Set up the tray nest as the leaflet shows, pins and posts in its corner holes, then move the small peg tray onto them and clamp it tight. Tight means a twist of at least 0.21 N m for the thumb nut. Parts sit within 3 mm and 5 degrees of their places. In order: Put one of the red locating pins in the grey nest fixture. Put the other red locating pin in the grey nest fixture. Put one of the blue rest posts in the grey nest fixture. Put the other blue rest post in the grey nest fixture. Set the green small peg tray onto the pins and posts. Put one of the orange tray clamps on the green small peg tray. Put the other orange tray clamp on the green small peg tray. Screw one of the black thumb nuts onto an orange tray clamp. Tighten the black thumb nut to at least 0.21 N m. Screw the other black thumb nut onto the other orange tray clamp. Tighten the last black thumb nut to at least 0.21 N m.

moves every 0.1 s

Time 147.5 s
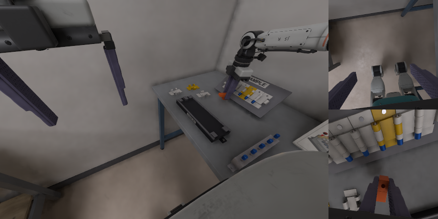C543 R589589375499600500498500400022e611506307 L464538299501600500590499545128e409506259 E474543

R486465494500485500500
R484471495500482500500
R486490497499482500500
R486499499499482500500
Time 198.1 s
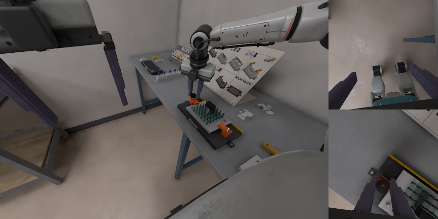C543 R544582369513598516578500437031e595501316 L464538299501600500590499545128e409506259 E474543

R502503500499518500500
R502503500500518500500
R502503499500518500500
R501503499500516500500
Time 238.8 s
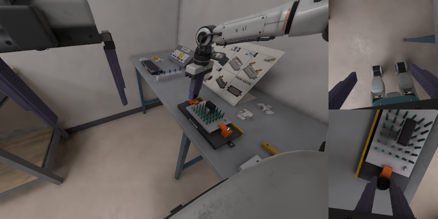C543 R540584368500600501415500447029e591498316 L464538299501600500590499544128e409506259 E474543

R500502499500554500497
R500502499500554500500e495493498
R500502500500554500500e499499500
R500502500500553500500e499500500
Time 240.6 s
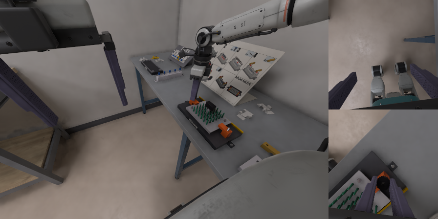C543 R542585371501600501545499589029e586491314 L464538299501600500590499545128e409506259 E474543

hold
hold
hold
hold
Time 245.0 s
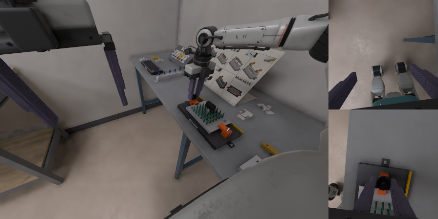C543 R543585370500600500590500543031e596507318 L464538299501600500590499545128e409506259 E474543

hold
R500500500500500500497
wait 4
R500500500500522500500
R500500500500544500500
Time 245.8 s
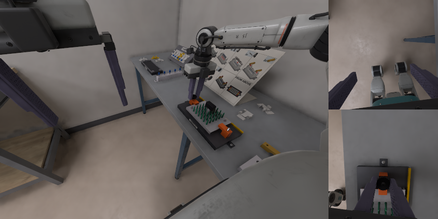C543 R544585370500600500598500522031e596507318 L464538299501600500590499545128e409506259 E474543

R500500500500553500500e497496499
R499500500500553500500
R499500500500553500500
R500500500500553500500
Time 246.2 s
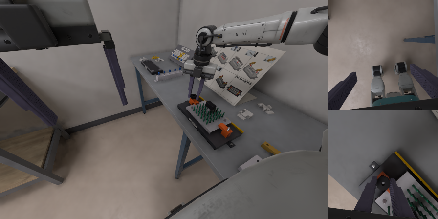C543 R543585369500600500584500445031e595504317 L464538299501600500590499545128e409506259 E474543

R500500500500553500500e498495499
R500500500500554500500
R500500500500554500500
R500500500500553500500
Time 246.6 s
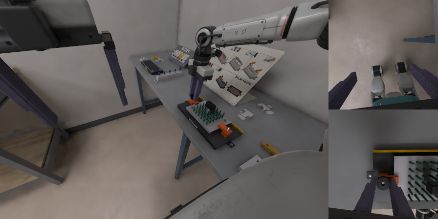C543 R542585368500600499519499402030e593501317 L464538299501600500590499545128e409506259 E474543

R500500500500553500500
R500500500500553500500
R500500499500553500500e496493497
R500500499500553500500
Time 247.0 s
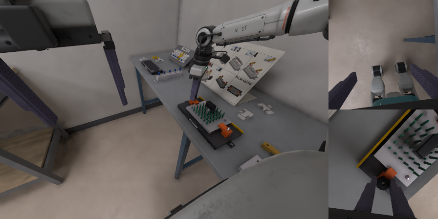C543 R541585368499600500442499418030e591497316 L464538299501600500590499545128e409505259 E474543

R500500499500553500500
R500500499500553500500e497495499
R500500499500553500500e499499500
R500500500500553500500e502502501
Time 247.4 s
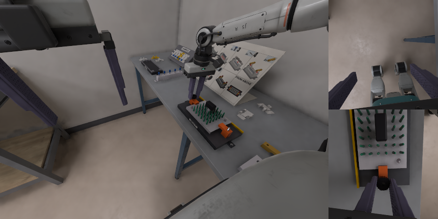C543 R540585369499600501401499484030e589495315 L464538299501600500590499545128e409506259 E474543

R500500500500554500500
R500500499500554500500e501501500
R500500499500553500500
R500500499500553500500e501502501
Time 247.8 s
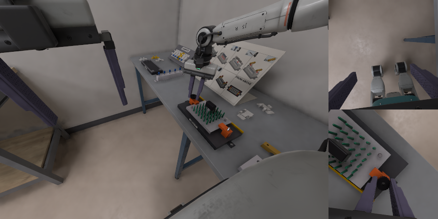C543 R540585370500600501420499560030e589494315 L464538299501600500590499545128e409506259 E474543

R500500499500553500500
R500500499499553501500e501502501
R500500499499553500500e500501501
R500500500500554500500e500501501
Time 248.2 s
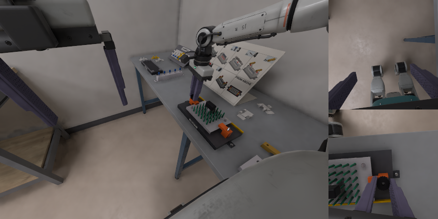C543 R541585371500600501488499599030e589495315 L464538299501600500590499544128e409506259 E474543

R500500500500554500500e499499500
R500500499500550500500
R500500499500531500500
hold
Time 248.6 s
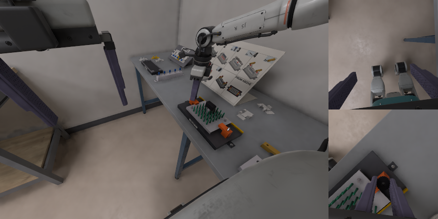C543 R542585371501600501544499590030e588493314 L464538299501600500590499545128e409506259 E474543

hold
hold
R500500499499500500513
hold
hold
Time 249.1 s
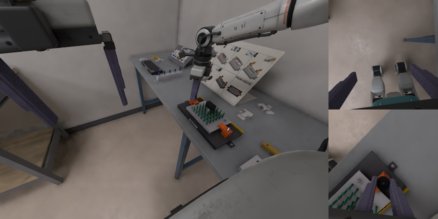C543 R542585371501600500545499589030e588493314 L464538299501600500590499545128e409506259 E474543

R500500499500499500500
hold
R500500501
R500500501500488500500
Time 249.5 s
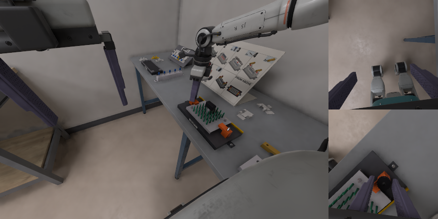C543 R542585371501600500545499589043e588493314 L464538299501600500590499545128e409506259 E474543

R500500500500466500500
R500500500500452500500e509512503
R500500500500447500500
R500500500500447500500
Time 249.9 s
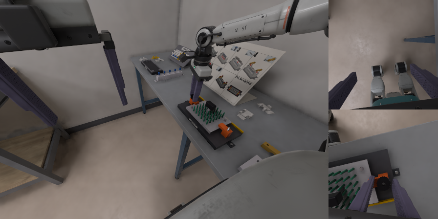C543 R541585371500600501483500599043e591497315 L464538299501600500590499545128e409506259 E474543

R500500500500447500500
R500500500500447500500e506511503
R500500501500447500500
R500500500500447500500
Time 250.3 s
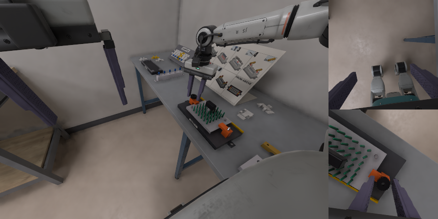C543 R540585370500600500418500557043e593500317 L464538299501600500590499545128e409505259 E474543

R500500500500447500500
R500500500500447500500e505509503
R500500500500447500500
R499501500500447500500
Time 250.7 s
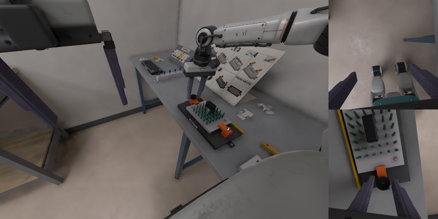C543 R540585369500600500402500480043e595504317 L464538299501600500590499544128e409506259 E474543

R499501500500447500500
R500500500500447500500e504508502
R500500500500447500500
R500500500500447500500e501501500
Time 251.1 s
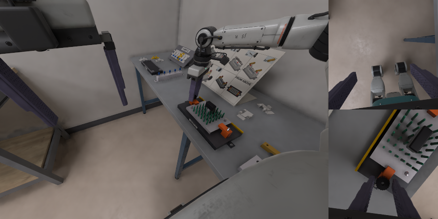C543 R541585368500600500446500416043e596507318 L464538299501600500590499545128e409506259 E474543

R500500500500446500500
R500500500499446500500
R501500500499447500500
R500500500500447500500e499497499
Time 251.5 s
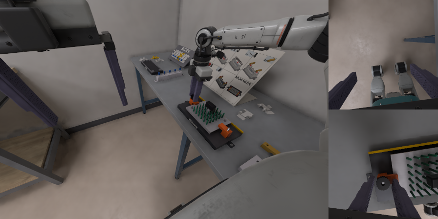C543 R542585368500600499524499403043e596508318 L464538299501600500590499545128e409506259 E474543

R500500500500447500500
R500499500500447500500
R501500500500447500500
R500500500500447500500e499498499
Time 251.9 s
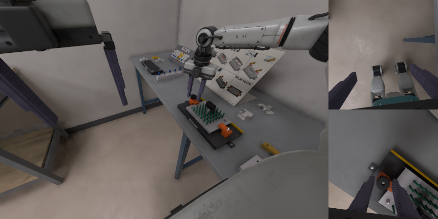C543 R544585369500600499586500450043e596507318 L464538299501600500590499545128e409506259 E474543

R499500500500447500500
R499500500500447500500
R501500500500447500500
R501500500500459500500
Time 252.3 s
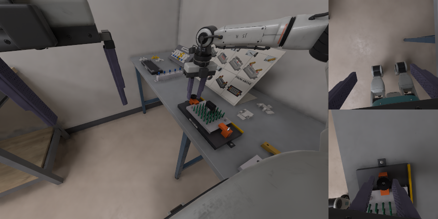C543 R543585370500600500596500527043e596507318 L464538299501600500590499545128e409506259 E474543

R500500500500480500500
hold
hold
R500500500500500500497
hold
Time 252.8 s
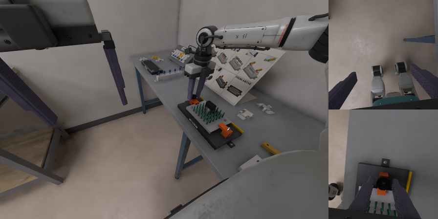C543 R543585370500600500590500544043e596508318 L464538299501600500590499545128e409506259 E474543

hold
R500500500500500500497
hold
R500500500500500500497
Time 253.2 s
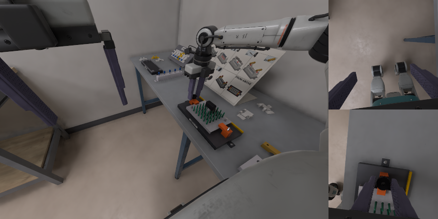C543 R543585370500600500590500544037e596508318 L464538299501600500590499545128e409506259 E474543

hold
R500500500500500500497
hold
R499500500500500500497
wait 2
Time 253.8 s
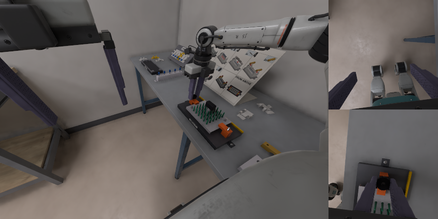C543 R543585370500600500590500544031e596508318 L464538299501600500590499545128e409506259 E474543

hold
hold
R500500500500523500500
R499500500500545500500e499498500
R500500500500553500500
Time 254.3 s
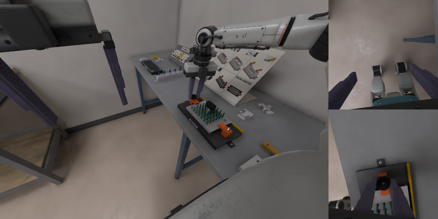C543 R544585370500600500600500502031e596507318 L464538299501600500590499544128e409506259 E474543

R500500500500553500500
R500500500500553500500
R500500500500553500500e498495499
R500501500500553500500
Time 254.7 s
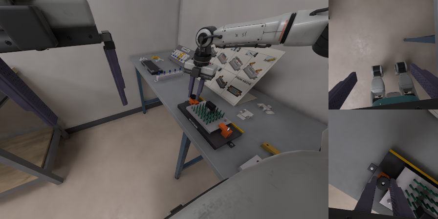C543 R543585368500600499571499430030e595505318 L464538299501600500590499545128e409506259 E474543

R500501500500553500500
R500501500500554500500
R500500500500554500500e498494498
R500500500500553500500
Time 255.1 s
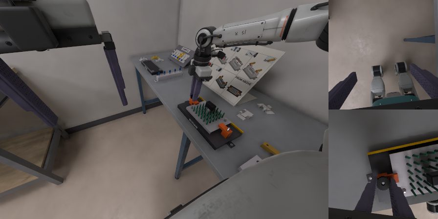C543 R542585368500600499499499400030e593502317 L464538299501600500590499545128e409506259 E474543

R500500499500549500497
R500500499500531500500
R500500499500511500500
hold
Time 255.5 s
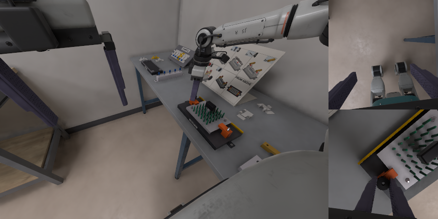C543 R541585368499600500462500408030e592499316 L464538299501600500590499545128e409506259 E474543

hold
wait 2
R500500499500522500500
R500500499500544500500
R500501499500552500500e495493498
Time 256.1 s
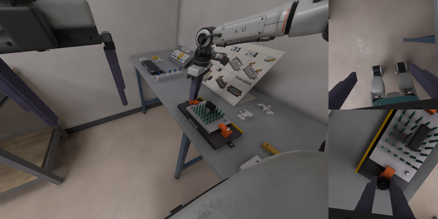C543 R541585368499600500427500431029e591498316 L464538299501600500590499545128e409506259 E474543

R500501499500550500500
R500501499500531500500
R500501499499511500500
hold
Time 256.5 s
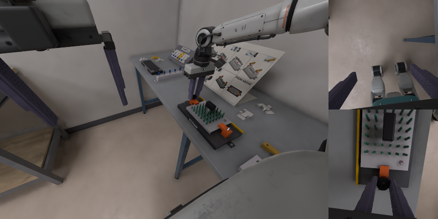C543 R540585369499600500407499464030e589496315 L464538299501600500590499545128e409506259 E474543

hold
R500500499500521500500e499498499
R500500499500544500500e500500499
R500500499500553500500e500500500
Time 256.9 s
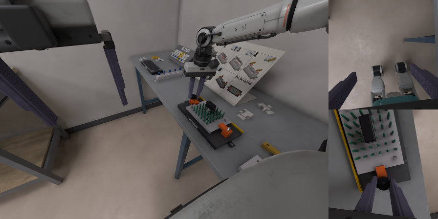C543 R540585369499600501400499504029e589495315 L464538299501600500590499545128e409505259 E474543

R500500499500550500500e501501501
R500500499500531500500
R500500499500511500500
hold
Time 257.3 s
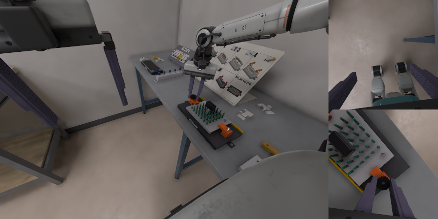C543 R540585370500600501409499541029e589495315 L464538299501600500590499545128e409506259 E474543

hold
R500500499499522500500e499500500
R500501499500544500500e500501500
R500501499500553500500e500499500
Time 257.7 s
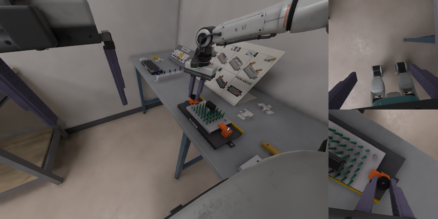C543 R541585371500600501434499575030e589495315 L464538299501600500590499545128e409506259 E474543

R500500499500550500500e501501500
R499500499499531500500
hold
hold
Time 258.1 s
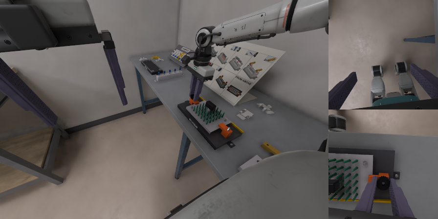C543 R541585371501600501467499594030e589495315 L464538299501600500590499545128e409506259 E474543

R500500499500500500500
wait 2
R499500499500522500500e499499500
R499500499500544500500e500500500
R499500499500552501500
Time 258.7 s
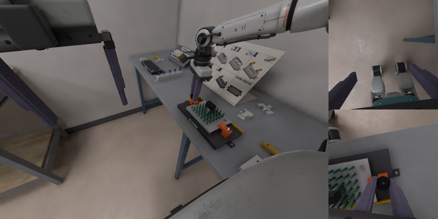C543 R542585371501600501498499600030e589495315 L464538299501600500590499545128e409506259 E474543

R499500499500549501500
R499500500500531500500
R499500500499511500500
hold
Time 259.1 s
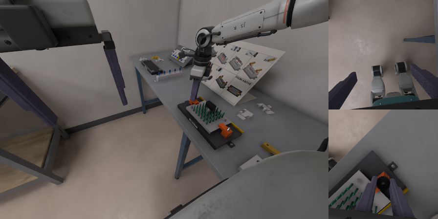C543 R542585371501600500544499590030e587492314 L464538299501600500590499545128e409506259 E474543

R499500500500500500500
hold
hold
R499500500500500500513
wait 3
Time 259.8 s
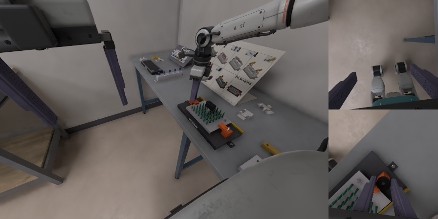C543 R542585371501600500545499589043e587492314 L464538299501600500590499545128e409506259 E474543

hold
hold
R501500500500496500500
R501500500500477500500e508507502
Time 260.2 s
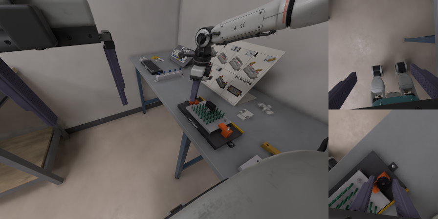C543 R542585371501600500538499592043e587492314 L464538299501600500590499545128e409506259 E474543

R500500500500458500500
R500500500500449500500
R500500500500447500500
R500500500500447500500e508512503
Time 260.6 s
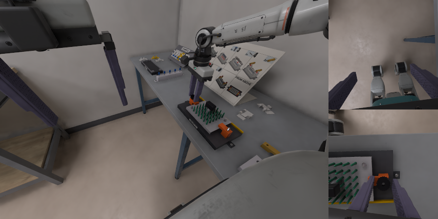C543 R541585371501600501464500593043e590497316 L464538299501600500590499545128e409506259 E474543

R500500500500447500500
R500500500500447500500
R500500500500447500500
R500500500500447500500e506510503
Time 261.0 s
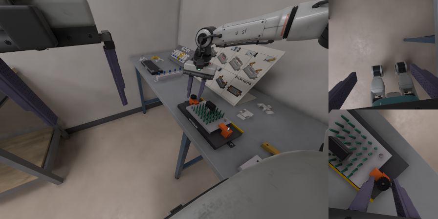C543 R540585370500600501408500539043e593501317 L464538299501600500590499545128e409506259 E474543

R500500500500447500500
R500500500500447500500
R500500500500447500500
R500500500500447500500e503509502
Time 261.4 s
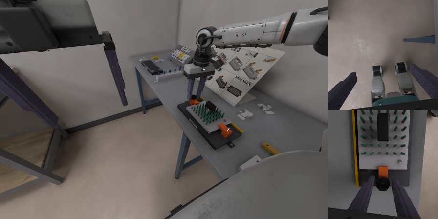C543 R540586368500600501408500461043e595504317 L464538299501600500590499545128e409506259 E474543

R500500500500447500500
R500500500500447500500
R500500500499446500500
R500500500499446500500
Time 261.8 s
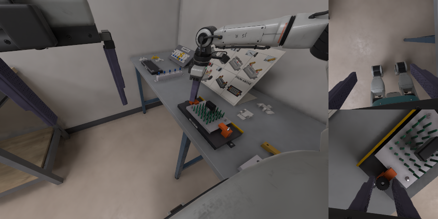C543 R541585367500600500465499406043e596506318 L464538299501600500590499545128e409506259 E474543

R500500500500447500500
R500500500500447500500
R500500500500447500500
R500500500500447500500e498495499
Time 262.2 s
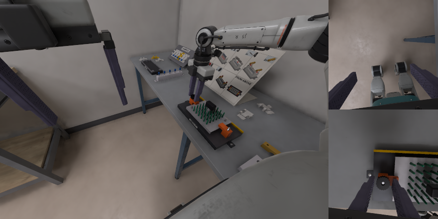C543 R543585368500600499543500409043e596508318 L464538299501600500590499545128e409506259 E474543

R500500500500447500500
R500499500500447500500
R501500500500447500500
R500500500500447500500e499498500
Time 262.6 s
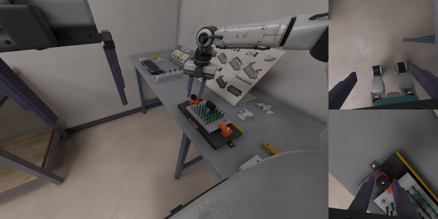C543 R544585369500600500595500468043e596507318 L464538299501600500590499545128e409506259 E474543

R499500500500447500500
R499499501500447500500
R501500500500450500500
R501500500500469500500
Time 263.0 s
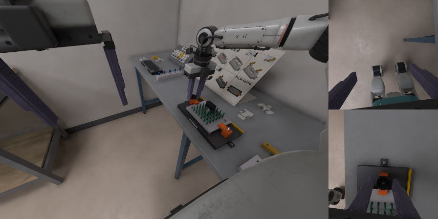C543 R543585370500600500592500540043e596507318 L464538299501600500590499545128e409506259 E474543

R500500500500489499500
hold
R500500500500500500497
hold
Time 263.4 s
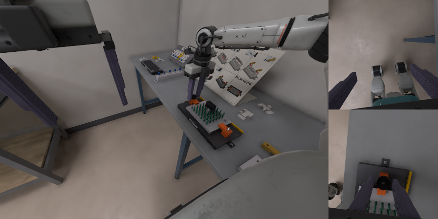C543 R543585370501600500590500544043e596507318 L464538299501600500590499545128e409506259 E474543

hold
hold
hold
R500500500500500500497
